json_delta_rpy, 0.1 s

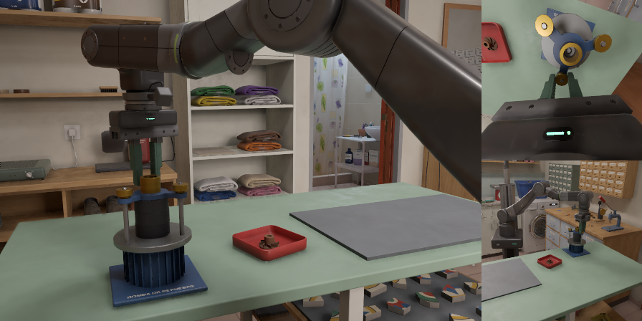R 552 529 176, 0 0 -100, -65 76 0, 24. Camera -165 350 318, 99 1 -16, 1 -100 -1

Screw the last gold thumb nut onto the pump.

{"arm": {"rotation": {"roll": 0.0, "pitch": 0.0, "yaw": -0.9}, "grip": 0.18}}
